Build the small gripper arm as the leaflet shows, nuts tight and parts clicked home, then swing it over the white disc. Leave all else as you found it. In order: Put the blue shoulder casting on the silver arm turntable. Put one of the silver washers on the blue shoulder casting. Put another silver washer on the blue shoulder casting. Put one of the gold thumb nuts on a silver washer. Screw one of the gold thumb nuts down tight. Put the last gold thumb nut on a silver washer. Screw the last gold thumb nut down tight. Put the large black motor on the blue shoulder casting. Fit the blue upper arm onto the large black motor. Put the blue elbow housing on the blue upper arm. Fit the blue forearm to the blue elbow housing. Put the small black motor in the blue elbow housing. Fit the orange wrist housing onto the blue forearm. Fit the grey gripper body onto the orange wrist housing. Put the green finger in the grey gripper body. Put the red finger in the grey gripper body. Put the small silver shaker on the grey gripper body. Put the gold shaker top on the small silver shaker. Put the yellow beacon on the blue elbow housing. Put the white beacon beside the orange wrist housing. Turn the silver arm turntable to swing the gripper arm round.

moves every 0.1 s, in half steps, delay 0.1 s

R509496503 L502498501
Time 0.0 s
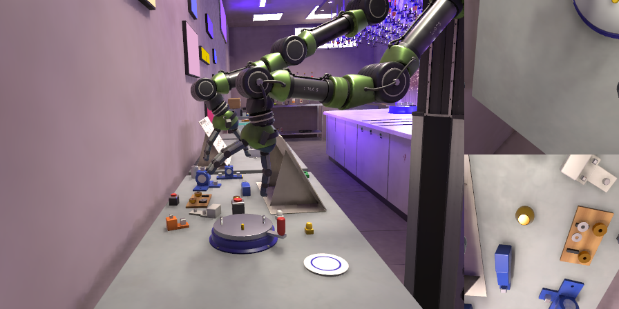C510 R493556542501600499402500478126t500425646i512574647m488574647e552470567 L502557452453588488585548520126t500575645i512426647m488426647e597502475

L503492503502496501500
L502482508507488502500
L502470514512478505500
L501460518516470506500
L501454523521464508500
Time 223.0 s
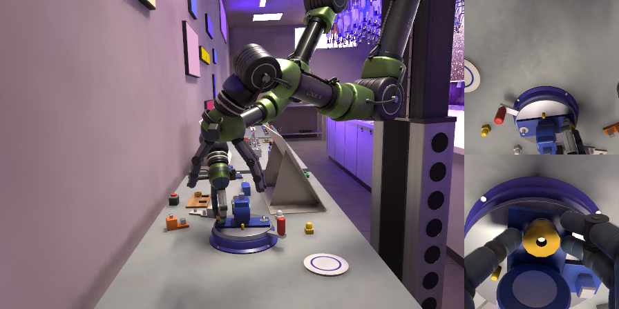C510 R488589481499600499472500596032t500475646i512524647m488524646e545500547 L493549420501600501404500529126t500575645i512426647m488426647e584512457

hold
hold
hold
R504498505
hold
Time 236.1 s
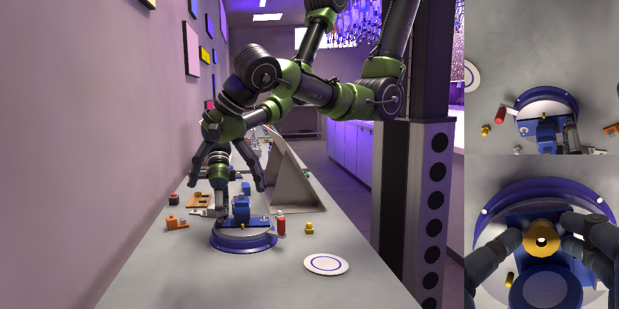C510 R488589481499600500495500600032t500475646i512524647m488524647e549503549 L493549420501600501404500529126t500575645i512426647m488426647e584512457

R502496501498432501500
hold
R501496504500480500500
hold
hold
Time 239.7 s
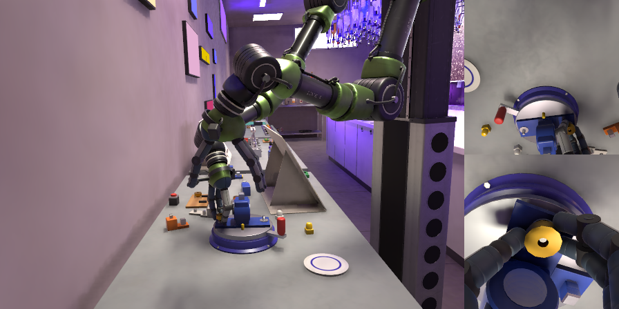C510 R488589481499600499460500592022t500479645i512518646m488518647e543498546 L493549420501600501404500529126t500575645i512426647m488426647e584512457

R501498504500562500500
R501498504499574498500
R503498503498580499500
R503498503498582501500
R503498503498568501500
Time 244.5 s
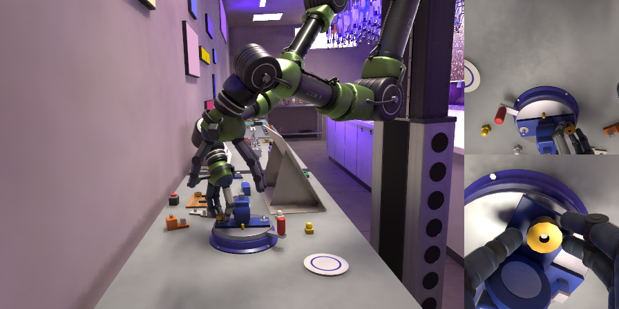C510 R488588480499600499447500585032t500475646i512524647m488524647e541496544 L494549420501600501404500529126t500575645i512426647m488426647e584512457

Rt500505500i500495500m500494500
Rt500505500i500495500m500494500
Rt500502499i500498499m500498499
Rt500506498i500496499m500495498
Rt500510496i500493497m500492497
Rt500511496i500492497m500491497
R503498503500508500500t500511496i500491497m500490497
R501498504500524500500
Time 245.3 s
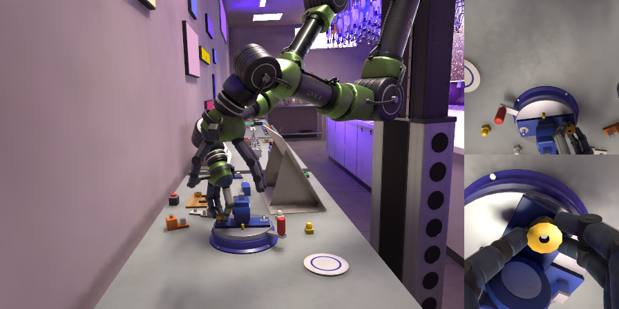C510 R488588480499600499447500585021t500481645i512519646m488519647e541496544 L493549420501600501404500529126t500575645i512426647m488426647e584512457

R503498503500538500500
R503498503500546500500i500492498
R503498503498548501500t500507498i500495499m500493498
R503498503498550501500t500508498
R503498503498550501500t500509497i500493498m500492497
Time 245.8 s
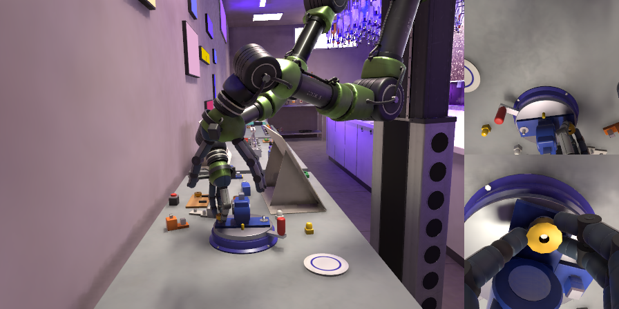C510 R488588480499600500472500596022t500480645i512519647m488519647e547502548 L493549420501600501404500529126t500575645i512426647m488426647e584512457

R503498503500550500500t500510496m500491497
R503498503500550500500t500511496i500492497
R503498503500550500500
R503498503500550500500
R503498503499550502500m500491497
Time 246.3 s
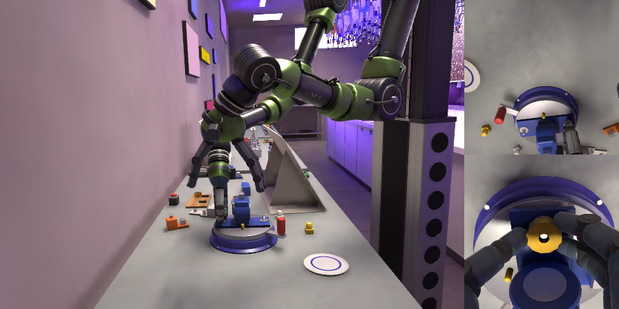C510 R488588481499600500507500600021t500480645i512518646m488519647e553506551 L493549420501600501404500529126t500575645i512426647m488426647e584512457

R503498503499542502500
R503498503498528501500
hold
R502498501500504500500
hold
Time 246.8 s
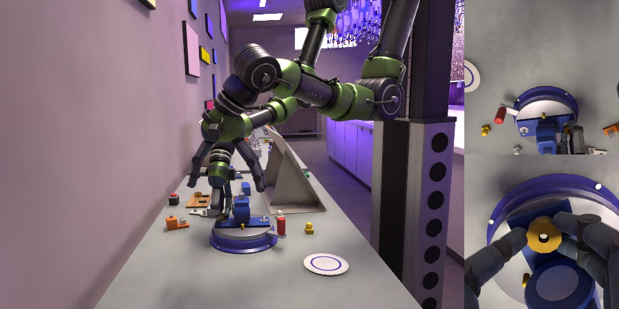C510 R488588481498600500529501596021t500480645i512518646m488519647e556507552 L493549420501600501404500529126t500575645i512426647m488426647e584512457

hold
Rt500508497i500494498m500493498
Rt500503499i500498499m500498499
Rt500499500i500501500m500501500
Rt500498500i500502500m500502500
R503498503t500497500i500503500m500503500
Rt500497500i500503500m500503500
hold
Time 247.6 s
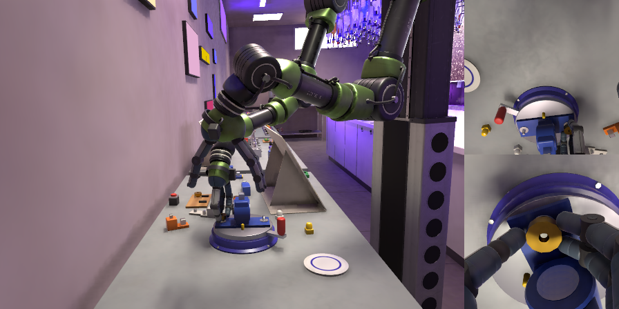C510 R488588481498600500529500596028t500477645i512522646m488522647e556507552 L494549420501600501404500529126t500575645i512426647m488426647e584512457

hold
R501498502500498500500i500501500
R501498502500484500500
R501496502500470500500
R502498501500458500500
R502498501500452500500
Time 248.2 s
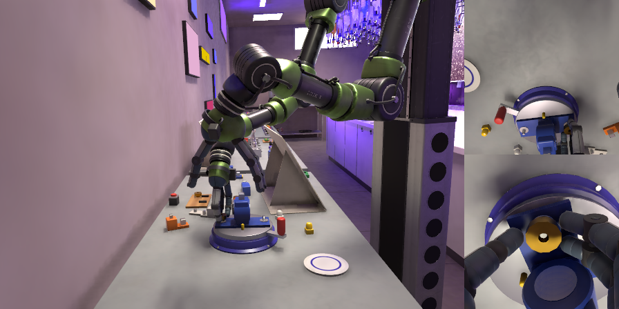C510 R488588481498600500520500598031t500476645i512523646m488523647e554506552 L494549420501600501404500529126t500575645i512426647m488426647e584512457

R502498501500450500500
R502498501500450500500
R502496501500450500500
R503496503499450498500
R503496503499450498500
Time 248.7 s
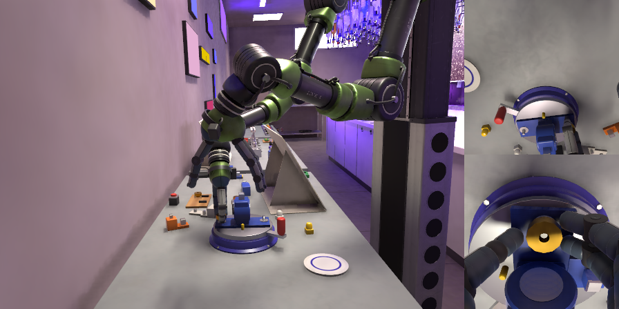C510 R488588480498600500488500599031t500476645i512523646m488523647e550504549 L493549420501600501404500529126t500575645i512426647m488426647e584512457

R503498503499450498500
R503498503500450500500
R502498501500452500500
R503498503500466500500
hold
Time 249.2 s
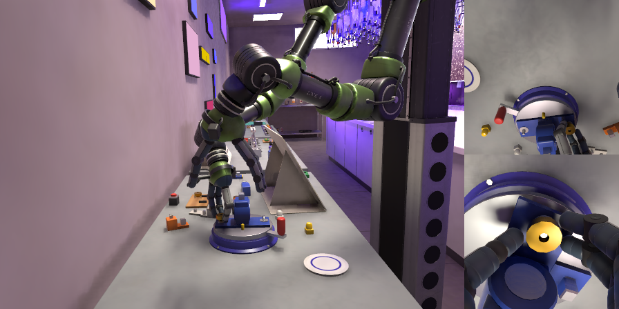C510 R488588480498600499451500587031t500476645i512523646m488523647e542497544 L493549420501600501404500529126t500575645i512426647m488426647e584512457

hold
hold
R503498503
hold
Rt500505500i500495500m500494500
hold
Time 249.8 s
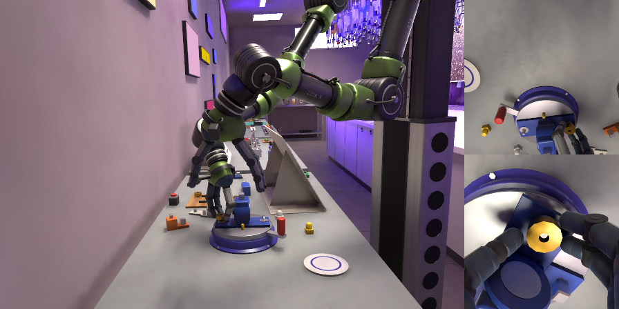C510 R488588480499600499447500585029t500477645i512522646m488522647e541496544 L494549420501600501404500529126t500575645i512426647m488426647e584512457

hold
Rt500501500i500499500m500499500
Rt500504499i500497499m500496499
Rt500508497i500494498m500493497
Rt500511496i500492497m500491497
hold
R503496503500508500500i500491497m500491497
R503496503500524500500
R502496501500538500500i500492498
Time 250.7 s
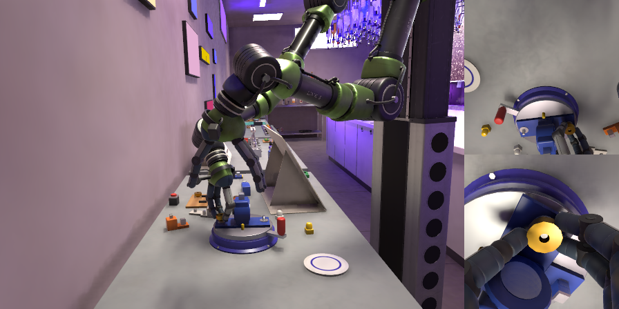C510 R488588480499600500448500585021t500481645i512519646m488519647e541496544 L493549420501600501404500529126t500575645i512426647m488426647e584512457

R501496502498546501500
R501498504498548501500
R501496504498550501500
R501496504500550500500
R501496504500550500500
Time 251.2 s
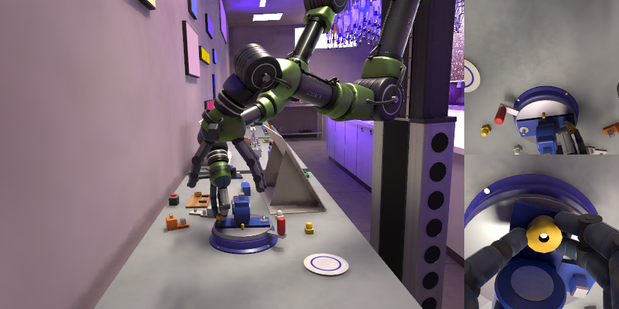C510 R488588481499600500479500598021t500481645i512519646m488518647e549503549 L494549420501600501404500529126t500575645i512426647m488426647e584512457

R501496502500550500500
R501496502498550501500
R501496502499550502500
R501496504499550502500
R501496502499542502500
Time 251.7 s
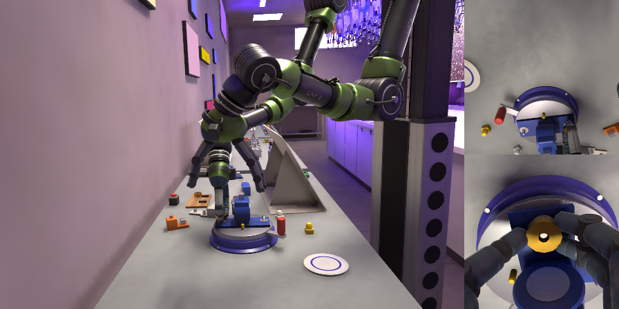C510 R488588481499600500515500599021t500480645i512519646m488518647e554506552 L493549420501600501404500529126t500575645i512426647m488426647e584512457

hold
R501496502500512500500
hold
hold
hold
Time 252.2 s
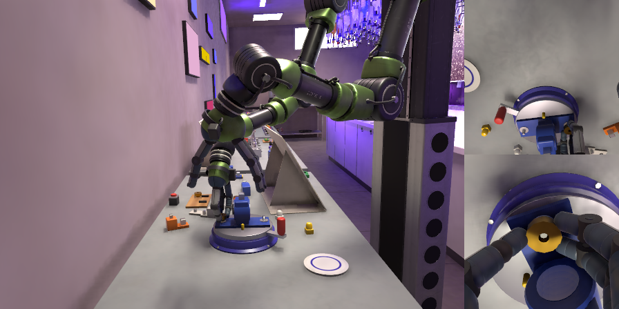C510 R488588481499600500529500596021t500480645i512519646m488518647e555507552 L493549420501600501404500529126t500575645i512426647m488426647e584512457

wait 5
Rt500505499i500496499m500496499
Rt500499500i500499500m500499500
Rt500498500i500501500m500501500
R501496504t500497500i500503500m500503500
Ri500503500
Rt500498500m500502500
Rt500499500m500502500
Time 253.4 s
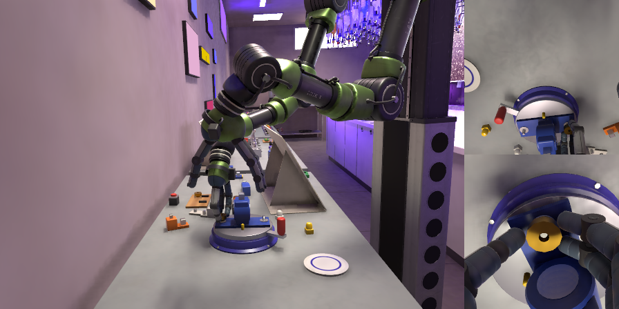C510 R488588481498600500529500596028t500477645i512522647m488521647e555507552 L494549420501600501404500529126t500575645i512426647m488426647e584512457

Rt500499500i500501500
R503498503500492500500
R503498503500476500500t500499500
R502498501500462500500m500501500
R502498501500454500500
R502498501500452500500
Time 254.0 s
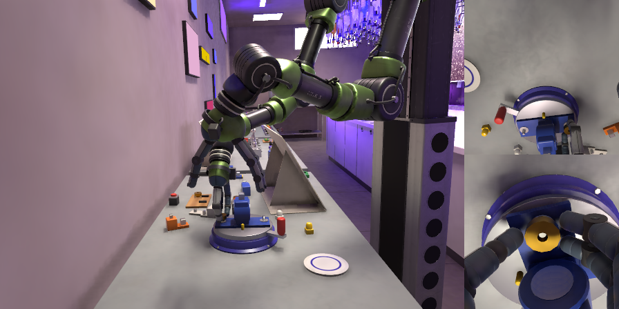C510 R488588481498600501516500599031t500476645i512523647m488523647e554507552 L494549420501600501404500529126t500575645i512426647m488426647e584512457

R502498501500450500500
R502498501498450501500
R502498501498450499500
R502498501499450498500
R502496501500450500500
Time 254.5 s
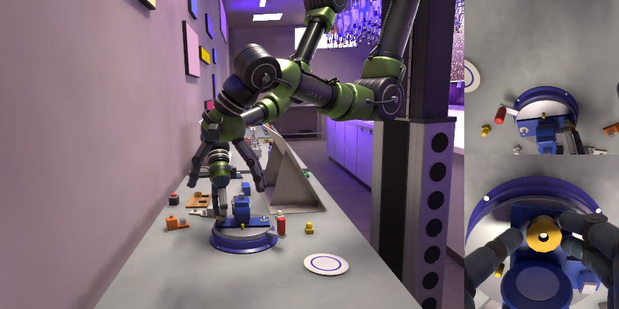C510 R488588480498600499477500597031t500475645i512523647m488524647e548502549 L494549420501600501404500529126t500575645i512426647m488426647e584512457

R503496503500450500500
R503498503500450500500
R502496501499460498500
R502498501499474498500
hold
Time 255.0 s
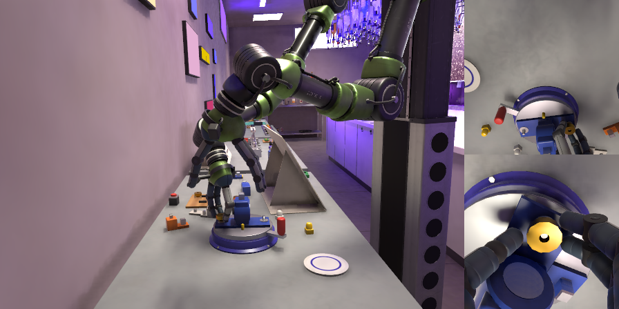C510 R488588480499600499449500586031t500475645i512523647m488524647e541497544 L493549420501600501404500529126t500575645i512426647m488426647e584512457

R503496503500496500500
hold
hold
R503498503
hold
hold
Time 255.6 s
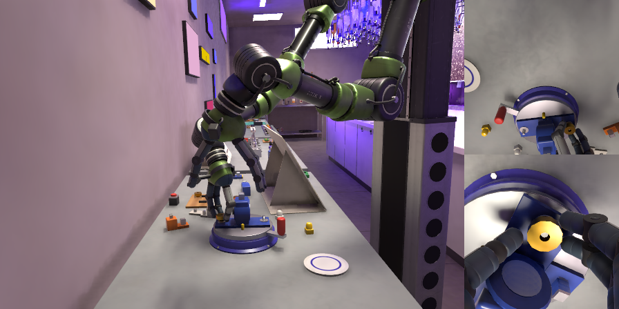C510 R488588480499600499447500585031t500475645i512523647m488524647e541496544 L493549420501600501404500529126t500575645i512426647m488426647e584512457

hold
R503500503
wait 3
Rt500504500i500495500m500495500
Rt500505500i500494500m500494500
Ri500494500m500494500
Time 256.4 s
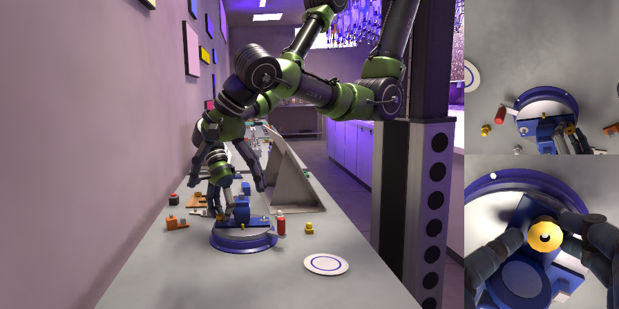C510 R488588480499600499447500585026t500478645i512521647m488521647e541496544 L493549420501600501404500529126t500575645i512426647m488426647e584512457

Rt500505500i500499499m500494499
Rt500501500i500497499m500498499
R502498501t500505498i500494498m500495498
Rt500507497i500491497m500493497
Ri500492498
R502498501500502500500i500492498m500493498
R501496502500516500500
R501496502500532500500
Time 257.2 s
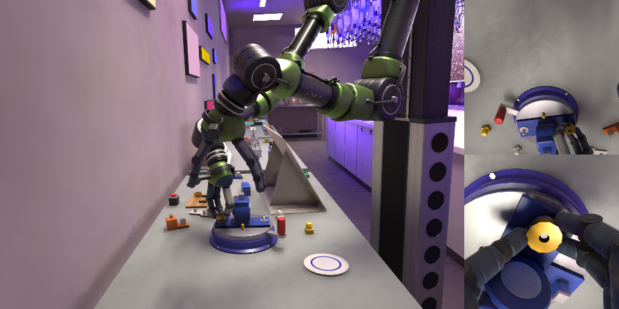C510 R488588480499600499448500585022t500481645i512519647m488518647e541496544 L493549420501600501404500529126t500575645i512426647m488426647e584512457

R501496502500544500500t500508498i500492498m500492498
R501496502498548501500t500507498i500493498m500494498
R501496502498550501500
R501496502499550502500
R502496501501550502500
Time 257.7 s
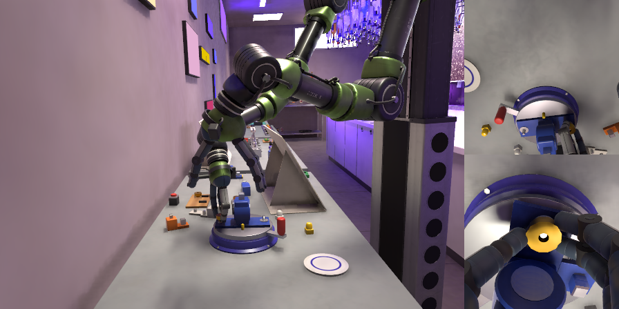C510 R488588481499600500479500598022t500480645i512519647m488518647e548502549 L494549420501600501404500529126t500575645i512426647m488426647e584512457

R503496503500550500500
R503496503500550500500
R503496503498550501500
R503498503499550502500
R503498503499546502500
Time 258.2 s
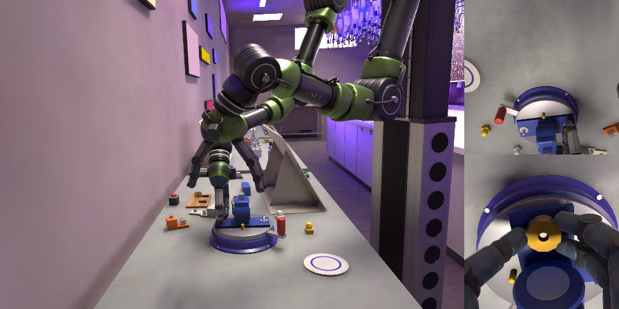C510 R488588481499600500515500599021t500480645i512519647m488518647e554506552 L493549420501600501404500529126t500575645i512426647m488426647e584512457

R503498503500534500500t500509497i500492497m500493498
Rt500510496i500491497m500492498
Rt500511496
Ri500491497
hold
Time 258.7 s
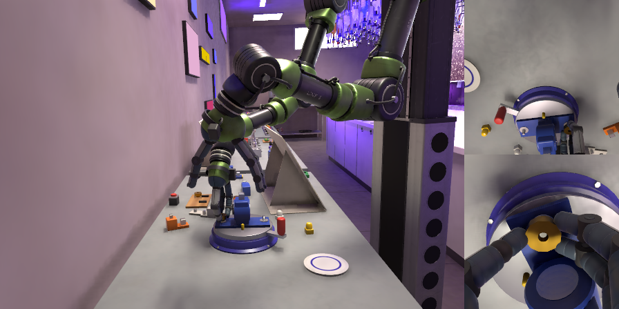C510 R488588481499600500529500596022t500480645i512519647m488518647e556507552 L493549420501600501404500529126t500575645i512426647m488426647e584512457

Rt500507498i500493498m500495498
Rt500504499i500497499m500498499
Rt500501500i500499500m500499500
Rt500499500i500502500m500501500
Rt500498500i500503500m500503500
Rt500497500i500504500m500504500
hold
Rm500503500
Rm500502500
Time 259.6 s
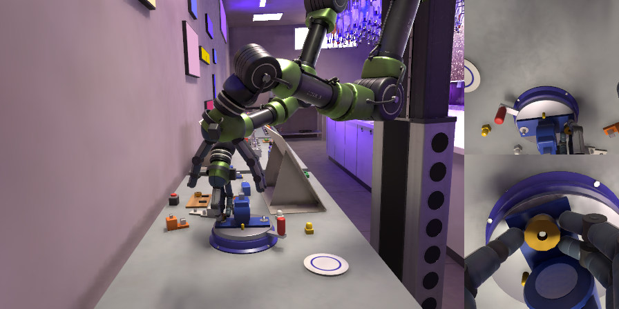C510 R488588481499600501529500596030t500476646i512523647m488522647e556507552 L494549420501600501404500529126t500575645i512426647m488426647e584512457

R501498502500492500500
R501498502500476500500
R501498502500462500500
R501498502498454501500t500499500
R501498502498452501500
R503498503500450500500
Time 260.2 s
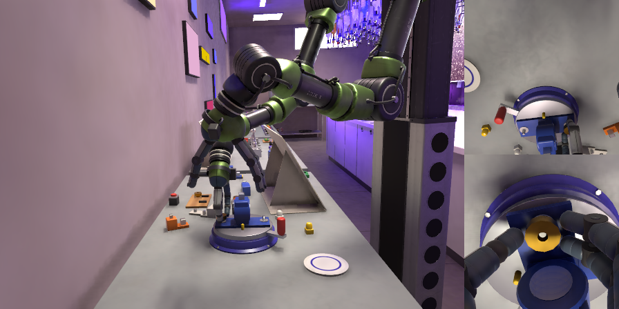C510 R488588481498600500513500599031t500476646i512524647m488523647e553506551 L494549420501600501404500529126t500575645i512426647m488426647e584512457

R502496501500450500500
R502498501500450500500
R501498502500450500500
R501498502500450500500
R502498501500450500500
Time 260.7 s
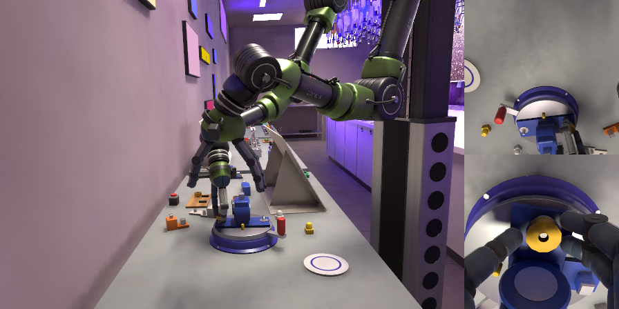C510 R488588481498600500478500597031t500475646i512524647m488523647e548502549 L493549420501600501404500529126t500575645i512426647m488426647e584512457

R504498501499450498500
R504496501499458498500
hold
hold
hold
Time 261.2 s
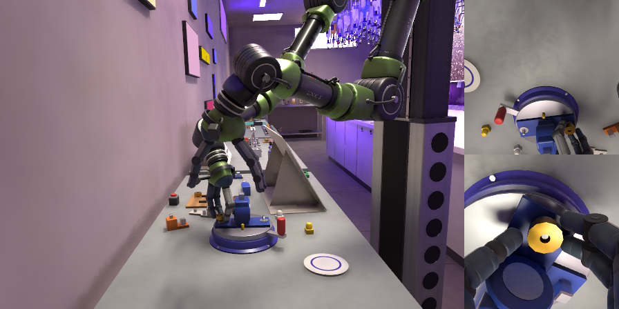C510 R488588480499600499448500585031t500475646i512524647m488523647e541496544 L493549420501600501404500529126t500575645i512426647m488426647e584512457

hold
hold
Rt500505500i500494500m500494500
hold
Rt500505500i500494500m500494500
Rt500505500i500499499m500499499
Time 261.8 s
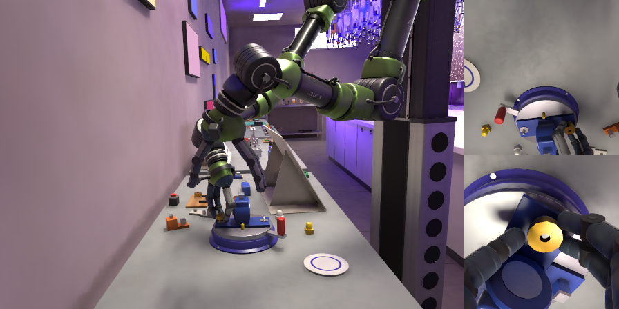C510 R488588480499600499447500585024t500479646i512521648m488520647e541496544 L493549420501600501404500529126t500575645i512426647m488426647e584512457

Rt500501500i500497499m500498499
Rt500505498i500494498m500494498
Rt500508496i500490497m500491497
Rt500511496i500489497m500489497
R502498501500508500500t500510496
R502496501500524500500
R502496501500538500500i500490497m500491497
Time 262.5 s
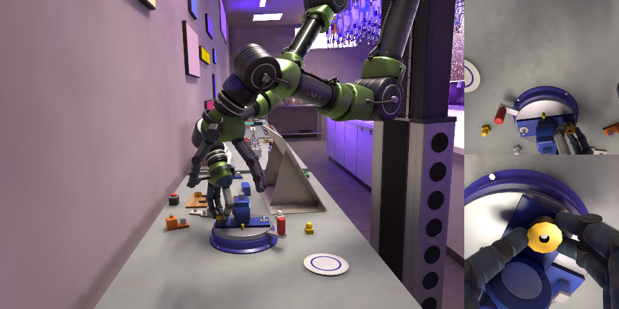C510 R488588480499600500449500586021t500481645i512519647m488518647e541496544 L493549420501600501404500529126t500575645i512426647m488426647e584512457

R502498501498546501500
R503498503498548501500
R503496503498550501500
R503498503500550500500
R503498503500550500500
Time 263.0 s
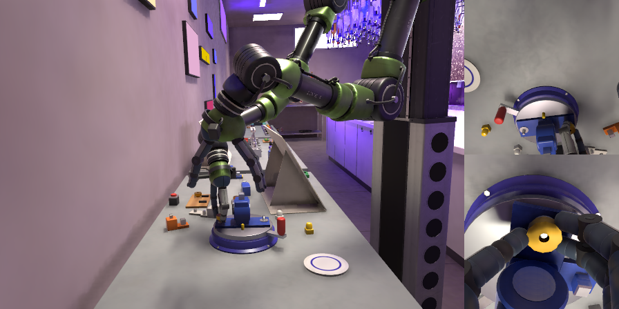C510 R488588481499600500483500599021t500481645i512519647m488518647e548503549 L493549420501600501404500529126t500575645i512426647m488426647e584512457

R503496503500550500500
R501496504499550502500
R501496504499550502500
R501498504499550502500
R501498504500542500500
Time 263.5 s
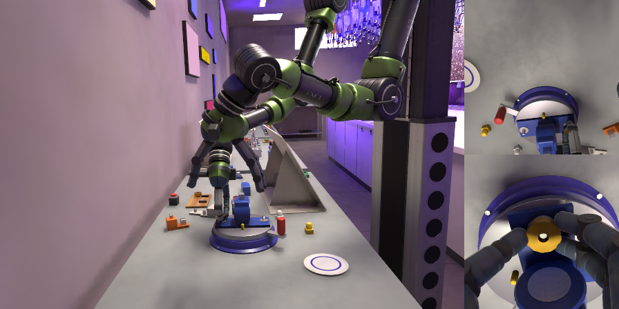C510 R488588481498600500518500598021t500481645i512519647m488518646e554507552 L493549420501600501404500529126t500575645i512426647m488426647e584512457

hold
R501496502500512500500
hold
hold
hold
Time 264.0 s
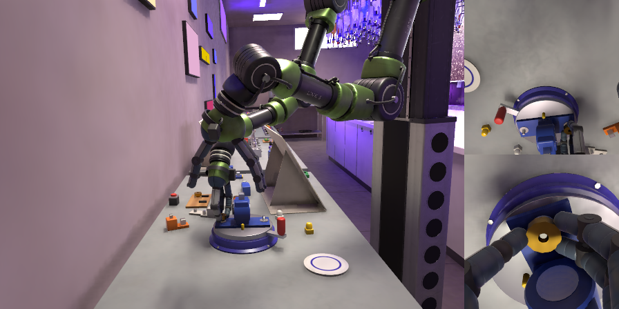C510 R488588481499600501529500596021t500481645i512519647m488518646e555507552 L493549420501600501404500529126t500575645i512426647m488426647e584512457

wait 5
Rt500505499i500495499m500496499
Rt500500499i500499500m500499500
Rt500498500i500501500m500501500
R501496504t500497500i500503500m500503500
Rt500497500i500504500m500504500
hold
Rt500499500m500503500
Ri500501499
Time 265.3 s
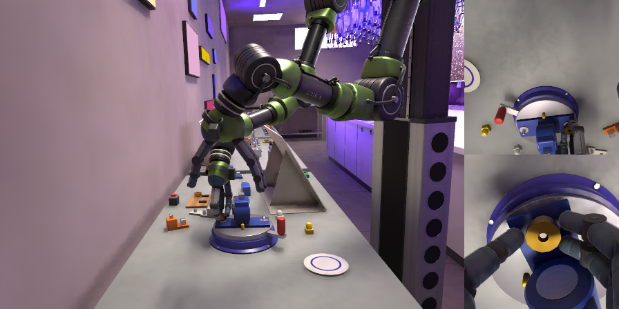C510 R488588481498600501529500596030t500476645i512524647m488523647e555507552 L493549420501600501404500529126t500575645i512426647m488426647e584512457

R502498501500492500500t500499500
R502498501500476500500
R502498501500462500500
R502498501500454500500
R502498501498452501500
R503498503500450500500
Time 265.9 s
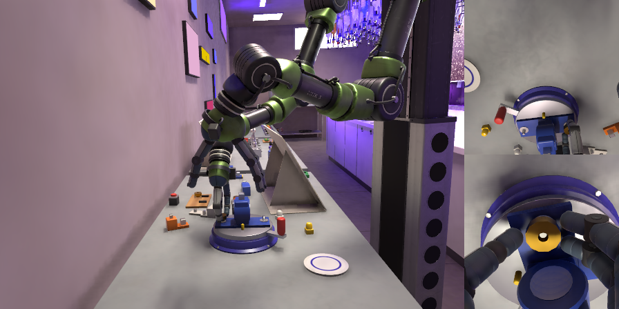C510 R488588481498600501509500600031t500475645i512524647m488523647e552505551 L493549420501600501404500529126t500575645i512426647m488426647e584512457

R502496501500450500500
R503496503499450498500
R502496501499450498500
R502496501499450498500
R502498501500450500500
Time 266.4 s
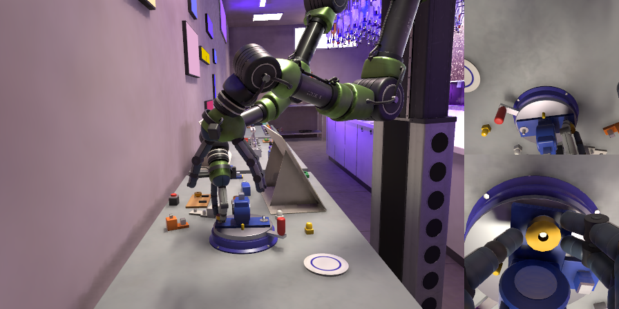C510 R488588481498600500474500597031t500475645i512524647m488523647e546501548 L494549420501600501404500529126t500575645i512426647m488426647e584512457

R502498501500450500500
R502498501500460500500
R503496503500474500500
hold
hold
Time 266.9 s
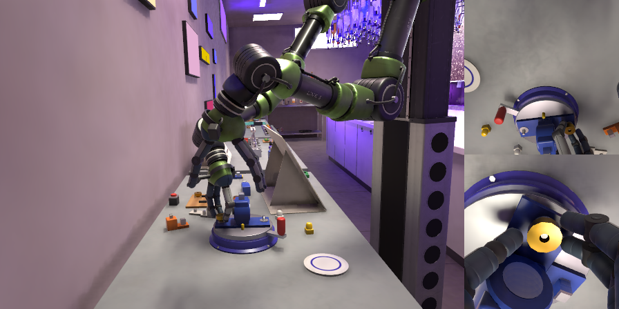C510 R488588480498600499448500585031t500475645i512524647m488523647e542497544 L493549420501600501404500529126t500575645i512426647m488426647e584512457

hold
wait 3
R502500501
hold
hold
hold
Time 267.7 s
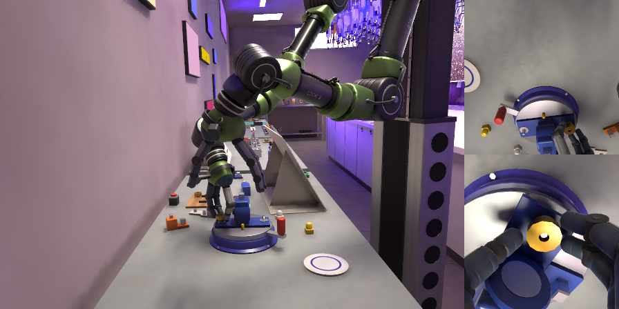C510 R488588480498600500447500585031t500475645i512524647m488523647e541496544 L493549420501600501404500529126t500575645i512426647m488426647e584512457

Rt500503500i500496500m500495499
Rt500504500i500495500m500494499
Rm500495500
Rt500504500i500495500m500499500
Rt500504500i500501500m500501500
Rt500499501i500499500m500499500
Rt500503499i500496499m500495499
Rt500506498i500492498m500492498
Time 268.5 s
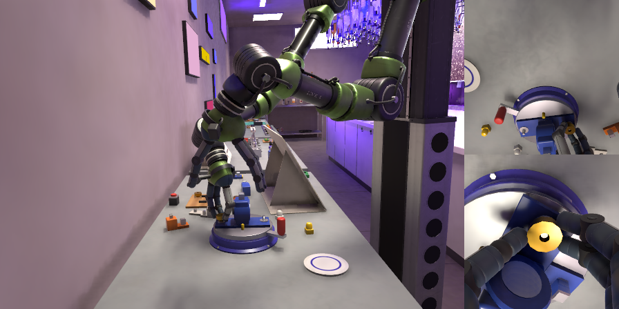C510 R488588480498600500447499585023t500480645i512520647m488519647e541496544 L494549420501600501404500529126t500575645i512426647m488426647e584512457

R501498504500502500500t500510496i500490497m500491497
R503498503500516500500
R503498503498532501500t500510496i500491497m500491497
R502498501498544501500t500506498i500494498m500494498
R501498502498548501500
R501496504500550500500t500507498i500493498
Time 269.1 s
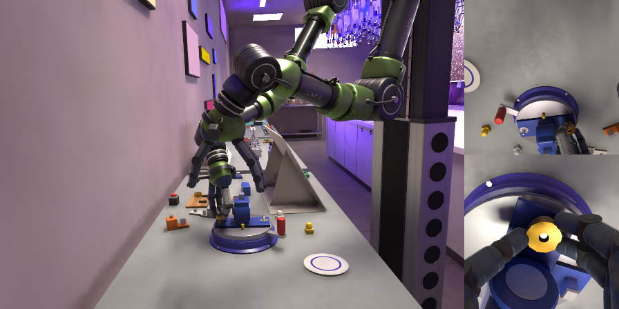C510 R488588480498600500462500593021t500481645i512519647m488518646e544499546 L493549420501600501404500529126t500575645i512426647m488426647e584512457

R501496504500550500500m500493498
R501498504500550500500t500508497
R502498501498550501500t500509497i500492498m500493498
R502498501498550501500t500510497m500492498
R503498503498550501500
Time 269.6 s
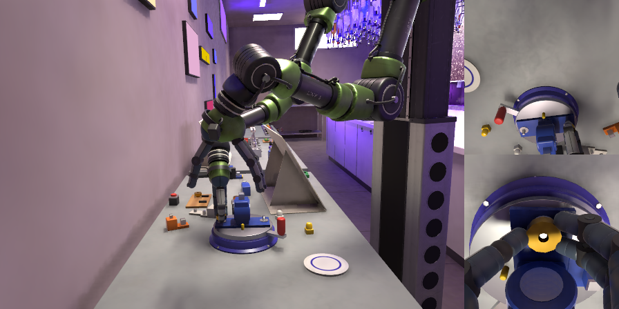C510 R488588481499600500501500600021t500481645i512519647m488518646e551505551 L493549420501600501404500529126t500575645i512426647m488426647e584512457

R503498503498550501500i500491497
R503498503500548500500
R503498503501534502500
hold
hold
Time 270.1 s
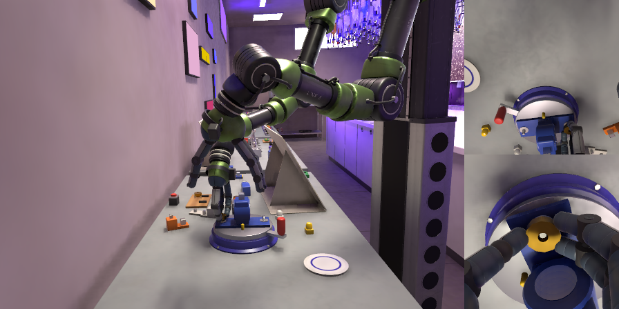C510 R488588481499600500528500596020t500481645i512518647m488517646e555507552 L493549420501600501404500529126t500575645i512426647m488426647e584512457

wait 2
Rt500508497i500494498m500495498
Rt500503499i500498499m500498499
Rt500499500i500501500m500501500
Rt500498500i500502500m500502500
Rt500497500i500503500m500503500
R502498501t500497500i500503500m500504500
Rm500503500
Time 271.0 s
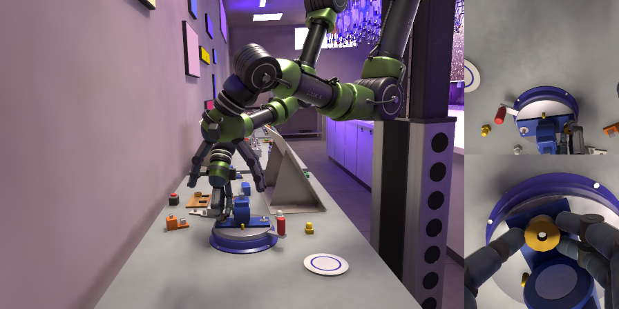C510 R488588481498600501529500596026t500477645i512521647m488520646e556507552 L494549420501600501404500529126t500575645i512426647m488426647e584512457

Rt500499500i500502500m500503500
R501498502500498500500
R501498502500484500500
R501496504500470500500
R502496501500458500500
R502498501500452500500
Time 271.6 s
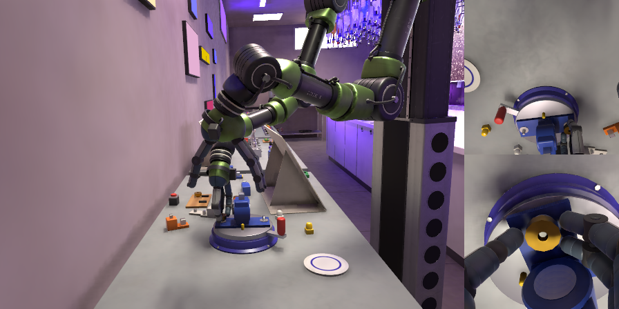C510 R488588481498600501520500598031t500476645i512523647m488523647e554507552 L494549420501600501404500529126t500575645i512426647m488426647e584512457

R502498501499450498500
R502498501499450498500
R502496501498450499500
R502498501498450501500
R502500501500450500500
